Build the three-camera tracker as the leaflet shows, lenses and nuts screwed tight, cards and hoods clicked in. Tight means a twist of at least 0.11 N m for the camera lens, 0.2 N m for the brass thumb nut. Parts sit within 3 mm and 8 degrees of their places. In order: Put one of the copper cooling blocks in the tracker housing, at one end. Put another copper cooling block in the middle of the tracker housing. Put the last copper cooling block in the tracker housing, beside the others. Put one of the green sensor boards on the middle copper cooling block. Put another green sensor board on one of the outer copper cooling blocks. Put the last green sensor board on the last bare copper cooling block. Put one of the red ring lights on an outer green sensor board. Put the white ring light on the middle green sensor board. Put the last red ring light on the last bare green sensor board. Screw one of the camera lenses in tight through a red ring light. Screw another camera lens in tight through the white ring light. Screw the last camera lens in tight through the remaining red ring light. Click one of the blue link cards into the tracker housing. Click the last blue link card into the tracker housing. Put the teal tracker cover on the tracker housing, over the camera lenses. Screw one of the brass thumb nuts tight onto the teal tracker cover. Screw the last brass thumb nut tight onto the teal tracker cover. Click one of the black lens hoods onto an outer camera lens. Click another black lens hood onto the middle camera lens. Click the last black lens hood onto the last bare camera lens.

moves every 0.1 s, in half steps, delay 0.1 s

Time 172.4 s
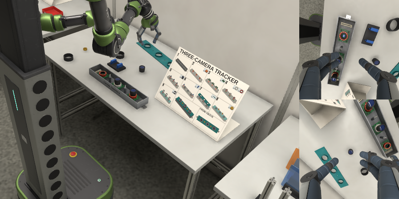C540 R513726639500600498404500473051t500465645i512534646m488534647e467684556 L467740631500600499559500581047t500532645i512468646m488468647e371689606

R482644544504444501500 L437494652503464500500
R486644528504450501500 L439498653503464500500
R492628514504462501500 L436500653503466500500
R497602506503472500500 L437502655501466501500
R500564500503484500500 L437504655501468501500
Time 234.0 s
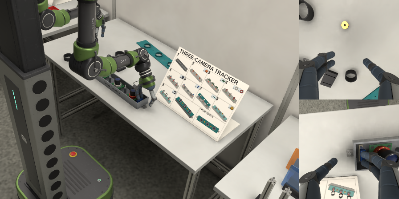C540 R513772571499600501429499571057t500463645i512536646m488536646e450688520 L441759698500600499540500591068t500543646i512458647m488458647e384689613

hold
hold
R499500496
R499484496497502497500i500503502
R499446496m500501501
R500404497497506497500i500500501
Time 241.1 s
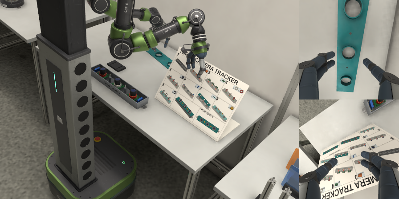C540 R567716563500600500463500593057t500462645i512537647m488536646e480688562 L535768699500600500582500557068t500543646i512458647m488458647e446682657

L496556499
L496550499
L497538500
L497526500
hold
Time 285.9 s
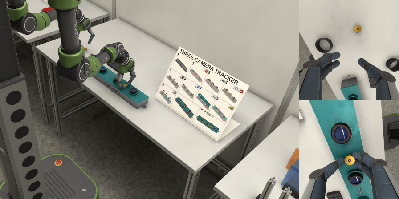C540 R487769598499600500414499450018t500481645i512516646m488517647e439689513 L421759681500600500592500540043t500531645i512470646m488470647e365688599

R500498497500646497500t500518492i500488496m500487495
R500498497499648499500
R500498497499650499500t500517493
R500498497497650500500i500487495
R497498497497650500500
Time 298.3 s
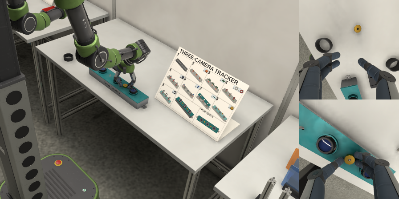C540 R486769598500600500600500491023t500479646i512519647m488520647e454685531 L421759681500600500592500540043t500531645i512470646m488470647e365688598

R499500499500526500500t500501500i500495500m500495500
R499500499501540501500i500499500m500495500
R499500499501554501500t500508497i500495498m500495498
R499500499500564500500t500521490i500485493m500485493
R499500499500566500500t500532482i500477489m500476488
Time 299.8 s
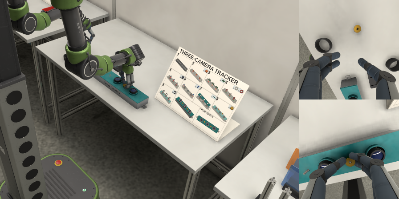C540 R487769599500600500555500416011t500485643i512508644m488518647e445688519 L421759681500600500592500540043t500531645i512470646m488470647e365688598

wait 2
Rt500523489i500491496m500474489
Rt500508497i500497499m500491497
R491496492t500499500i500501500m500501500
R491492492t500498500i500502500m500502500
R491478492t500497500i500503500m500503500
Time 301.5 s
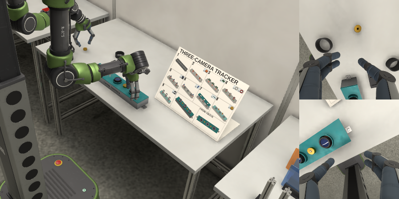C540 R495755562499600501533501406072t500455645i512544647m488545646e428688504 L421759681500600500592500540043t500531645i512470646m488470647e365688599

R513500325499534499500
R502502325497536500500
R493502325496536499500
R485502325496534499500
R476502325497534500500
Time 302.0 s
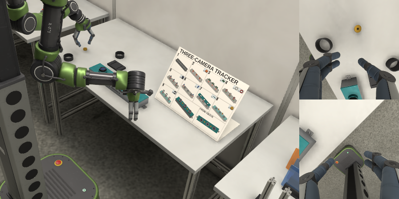C540 R497755527500600501508501400073t500454645i512544647m488545646e414686509 L421759681500600500592500540043t500531645i512470646m488470647e365688599

R472504326497530500500
R468508331497528500500
R471516350497522500500
R475522377496518501500
R484520419
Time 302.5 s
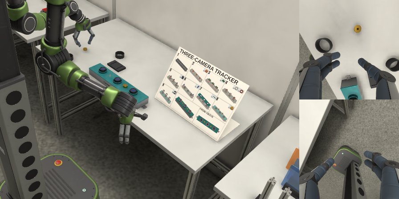C540 R492757494501600501488501401073t500454645i512544647m488545646e418686522 L421759681500600500592500540043t500531645i512470646m488470647e365688599

hold
hold
hold
hold
R499500499500500500500
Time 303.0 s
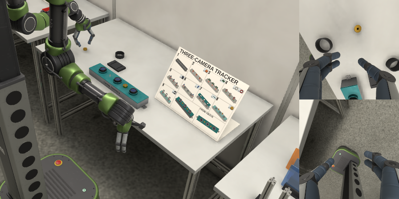C540 R491759486500600500485500401073t500454645i512544647m488545646e422687522 L421759681500600500592500540043t500531645i512470646m488470647e365688599

L496498516500498500500
L492498548500494500500
L486506582500490500500
L484518608500486500500
L482534601500484500500
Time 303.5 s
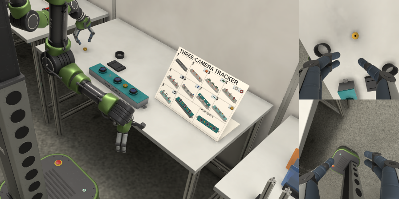C540 R491759486500600500485500401073t500454645i512544647m488545646e422687522 L420759687500600500591500542043t500531645i512470646m488470647e367687604

L488548572503486500500
L492546537
L494530514503496500500
hold
hold
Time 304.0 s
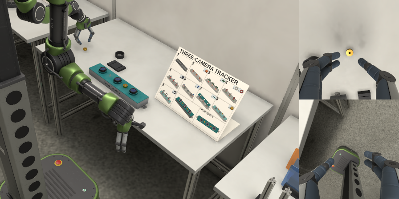C540 R491759486500600500485500401073t500454645i512544647m488545646e422687522 L418767702500600500587500549044t500531645i512470646m488470647e371684617

hold
hold
hold
hold
L501520499t500496500i500504500m500506499
L503542497
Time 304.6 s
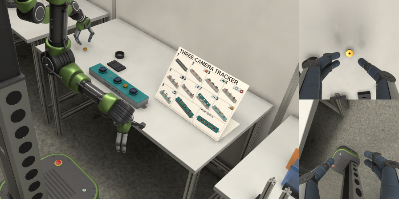C540 R490759486500600500485500401073t500454645i512544647m488545646e422687522 L418768702500600500587500549044t500531645i512470646m488470647e372684617

L504556499t500496501m500505500
L501556499t500496500i500504500m500504500
L500546500500498500500t500495500i500504500m500504500
L499534499t500494500i500504501m500505500
L499520499t500495500i500504500m500505500
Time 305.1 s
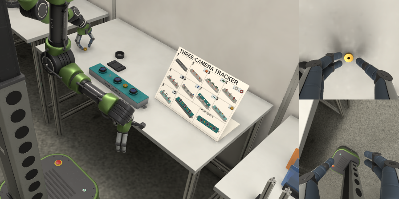C540 R491759486500600500485500401073t500454645i512544647m488545646e422687522 L418777702500600500587500549033t500525646i512475646m488476646e374681622

Lt500495500i500504500m500504500
Lt500495500i500505500m500505500
Lt500495500i500505500m500505500
Lt500499500i500505500m500500501
Lt500498499i500501499m500501499
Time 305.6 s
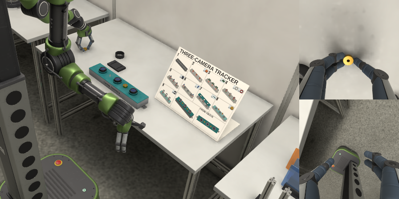C540 R490759486500600500485500401073t500454645i512544647m488545646e422687522 L419780702500600500586500550019t500518646i512482647m488483647e375681624

Lt500494498i500503499m500504499
R499498499 Lt500490496i500506498m500507497
Lt500488495i500508497m500509497
Lt500489496
L499492499
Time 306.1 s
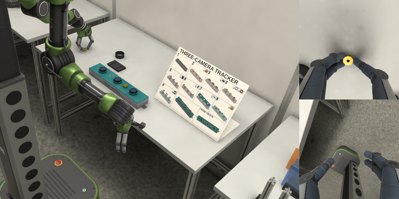C540 R491759486500600500485500401073t500454645i512544647m488545646e422687522 L419780702500600500586500550017t500517645i512482646m488483646e375681624

R499500499 L499480499
L503460494500502500500
L506436486500504500500
L520418463500510500500
L538410430500514500500
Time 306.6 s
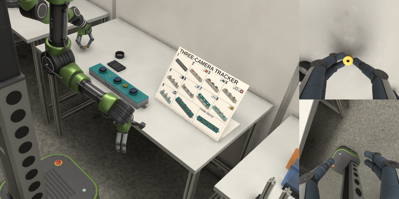C540 R490759486500600500485500401073t500454645i512544647m488545646e422687522 L419775701500600500587500549017t500516645i512483646m488483646e373682620

L556418398500518500500
L568434376499522501500
L575454364499524501500
L580472357499526501500
L581486355497526500500
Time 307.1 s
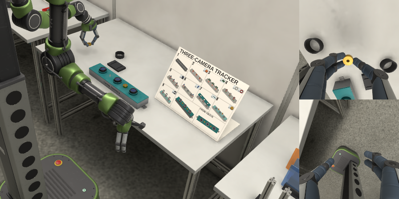C540 R490759486500600500485500401073t500454645i512544647m488545646e422687522 L430760682499600500593500538017t500516645i512483646m488483646e369687603

L581494355499528499500
L581498355499528499500
L580500354499528499500
L580502354497526500500
L581504355497524500500
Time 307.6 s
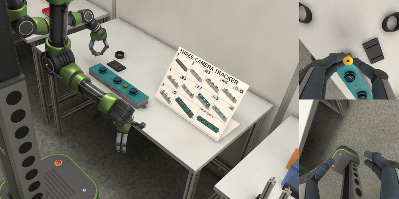C540 R490759486500600500485500401073t500454645i512544647m488545646e422687522 L447758652499600500598501519017t500516645i512483646m488483646e366689593

L578506361499522499500
L571510371499518499500
L557518396499514499500
L538528428
L521528459
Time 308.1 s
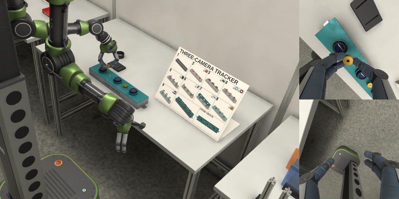C540 R491759486500600500485500401073t500454645i512544647m488545646e422687522 L462760625498600500600502505017t500516645i512483646m488483646e367689591

hold
hold
hold
hold
L497504500
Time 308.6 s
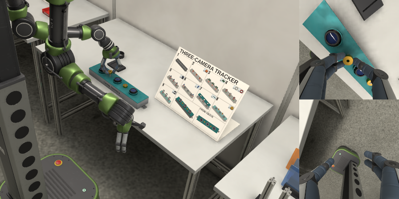C540 R491759486500600500485500401073t500454645i512544647m488545646e422687522 L465764620499600500600501503017t500516645i512483646m488483646e369689591

L499510501
L499514501
L499514501
L497514500
L499514499
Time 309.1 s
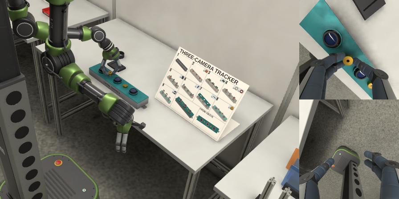C540 R491759486500600500485500401073t500454645i512544647m488545646e422687522 L465766620499600500600501503017t500516645i512483646m488483646e370688592

L499512499t500491497m500510496
L499510499
hold
hold
hold
L499500499501532499500t500489496i500510497m500511496
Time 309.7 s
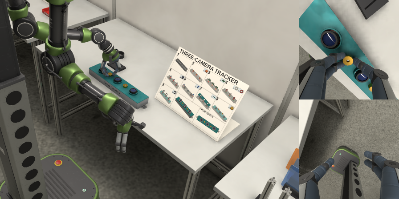C540 R490759486500600500485500401073t500454645i512544647m488545646e422687522 L465769620499600500600501503017t500516645i512483646m488483646e370688592

L499500499500566497500t500484494i500513495m500514495
L497500497500600497500i500514495
L497500497500624497500t500484493m500514495
L497500497499640499500
L497500497499648499500
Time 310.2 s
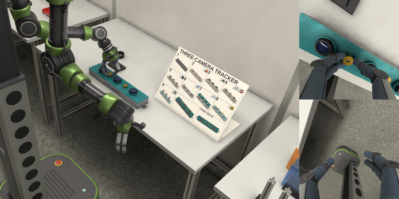C540 R491759486500600500485500401073t500454645i512544647m488545646e422687522 L465769620499600501590501457016t500516645i512483646m488484646e374688594

L497500497497650500500
L496500499497652500500
L496500499497652500500
L497500500499652501500
L497500500500652503500
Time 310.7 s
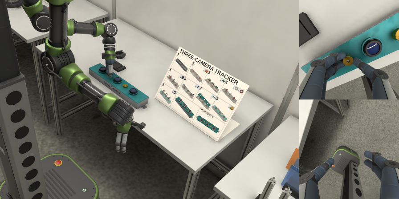C540 R490759486500600500485500401073t500454645i512544647m488545646e422687522 L464769620501600501507501400016t500516645i512483646m488484646e389683602

L496500501499652504500
L496500501499652504500
L496500501501652504500
L497500500503654503500
L499500501503654503500
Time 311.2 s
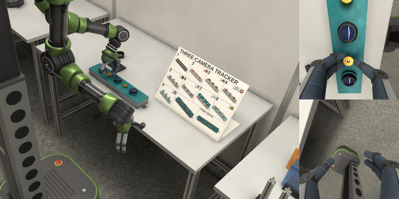C540 R491759486500600500485500401073t500454645i512544647m488545646e422687522 L464769620502600500415501447016t500517645i512484646m488484646e404676604

L499500501503654503500
L499500501503652503500
L499500501503652503500
L499500501504654501500
L500500500503654500500
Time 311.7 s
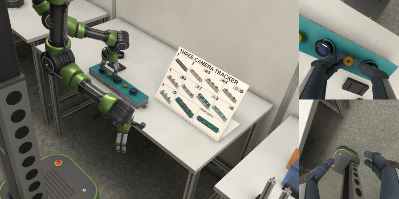C540 R490759486500600500485500401073t500454645i512544647m488545646e422687522 L464769621501600499408501540016t500517645i512484646m488485646e401679597

L500500500504654499500
L500500500504654499500
L500500500504654499500
L500500500503652497500
L501500499503648497500
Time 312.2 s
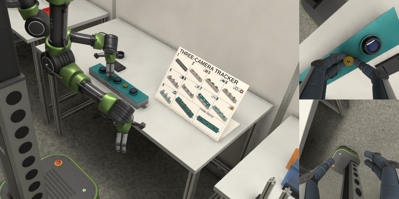C540 R490759486500600500485500401073t500454645i512544647m488545646e422687522 L465769621499600498504502600016t500517645i512484646m488485646e383686592

L501500499504632496500
L500500500503614494500
L500500500503578494500
hold
hold
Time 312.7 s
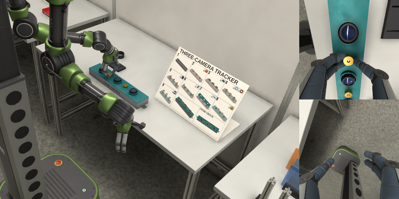C540 R490759486500600500485500401073t500454645i512544647m488545646e422687522 L465769621499600500580501560016t500517645i512484646m488485646e371688591

L500500500500506497500
hold
hold
L500500500500500500500
hold
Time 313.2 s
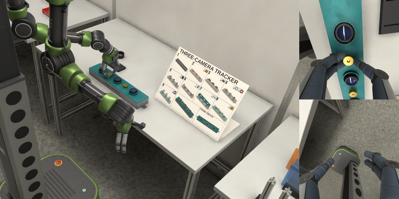C540 R490759486500600500485500401073t500454645i512544647m488545646e422687522 L465769621500600500584500554016t500517645i512484646m488485646e370689591

hold
L499498499500496500500t500490496i500507497m500508497
L497498500500486500500t500498500i500501500m500501500
L497498500500462500500t500501500i500499500m500499500
L497498500500432500500t500502500i500498500m500498500
L496498499500398500500t500503500i500497500m500497500
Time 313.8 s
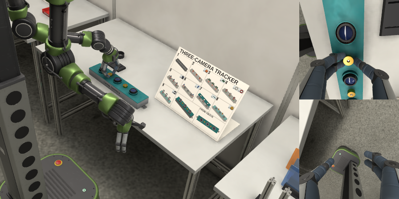C540 R491759486500600500485500401073t500454645i512544647m488545646e422687522 L465769621500600500580500560019t500518645i512483646m488483646e370688591

L497498500501374499500t500503500i500496500m500497500
L499498501503358500500t500502499i500497500
L500496503503352500500i500499500
L499496501503348500500
L497496500501348501500t500501500i500499500m500498500
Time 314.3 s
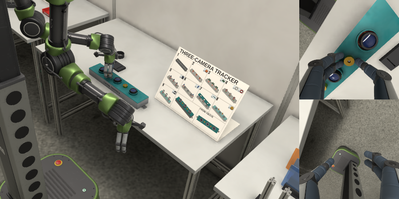C540 R491759486500600500485500401073t500454645i512544647m488545646e422687522 L464769621500600499517501598026t500522645i512479646m488480646e382686591

L497496500501348501500t500501501
L497496500500350503500t500501501m500498500
L496496499500350503500i500499501
L496496499497350503500
L496496499497348503500
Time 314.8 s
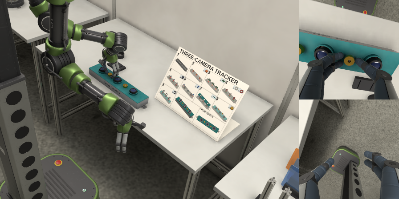C540 R491759486500600500485500401073t500454645i512544647m488545646e422687522 L465769621502600500422501562029t500524645i512478646m488478646e400680596

L496498499496348501500
L496498499497348500500
L497498497497350500500
L497498497497350500500
L499498499497348500500
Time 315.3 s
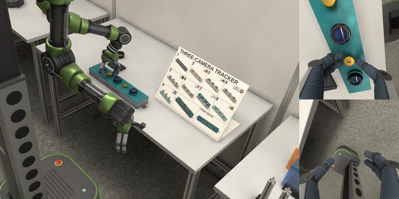C540 R491759486500600500485500401073t500454645i512544647m488545646e422687522 L464769620501600502413501451029t500524645i512477647m488477646e405676603

L499498499496348499500
L499498499497348497500
L499498499497348497500
L500496497497348497500
L500496497499348496500
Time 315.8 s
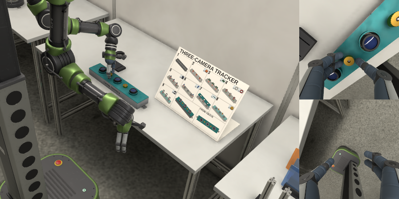C540 R491759486500600500485500401073t500454645i512544647m488545646e422687522 L464769620499600502491502400029t500524645i512477647m488477646e391682603

L500498497499348496500
L500498500500350494500
L500498500501354496500
L501496501501370496500
L503496500503392494500
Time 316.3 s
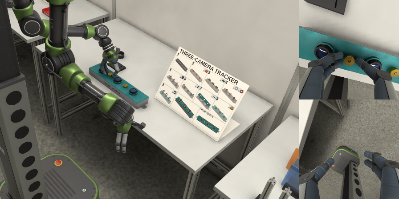C540 R490759486500600500485500401073t500454645i512544647m488545646e422687522 L464769620497600500588502453029t500524645i512477647m488477646e375688595

L503496500503428494500
L501496499501462496500
hold
hold
L499500499501498499500
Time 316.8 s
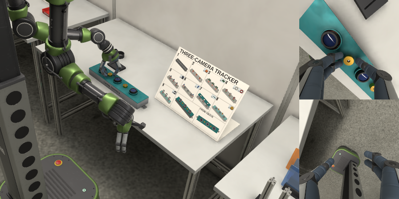C540 R491759486500600500485500401073t500454645i512544647m488545646e422687522 L465769620499600500600501502029t500524645i512477647m488477646e370688592

hold
hold
hold
L497498500500502500500t500495500i500506500m500504500
L497498500500506500500
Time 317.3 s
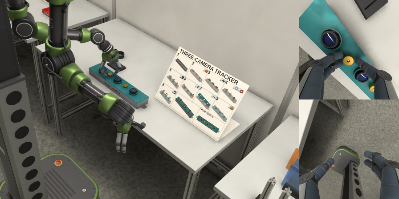C540 R491759486500600500485500401073t500454645i512544647m488545646e422687522 L465769620500600500600500503029t500524645i512477647m488478646e369689592

L499498499500512500500t500495500i500506499m500504500
L500498500500520500500t500495500i500506499m500504500
L499500499500542500500t500501500i500501500m500504500
L497500500500570500500t500501500m500504500
L497500497500602500500t500495498i500504498m500502499
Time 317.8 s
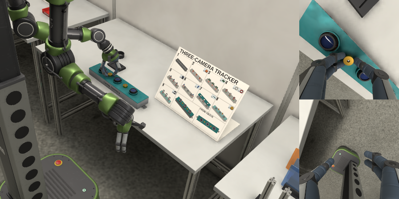C540 R491759486500600500485500401073t500454645i512544647m488545646e422687522 L465769620500600501600501491020t500519646i512482647m488483647e370688592

L499498499499626499500t500486495i500509497m500505498
L500498500499642499500t500480492i500513495m500509496
L499498499497648500500t500480492i500513495m500511496
L499496499497650500500t500482492i500513495
L497496500497650500500
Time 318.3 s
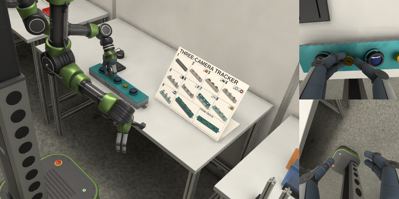C540 R491759486500600500485500401073t500454645i512544647m488545646e422687522 L465769620500600502558502419016t500517645i512484646m488484646e380686598

L497496500497650500500
L497496500499650501500t500483493
L497496500500650503500
L499496501500650503500
L499496501500650503500
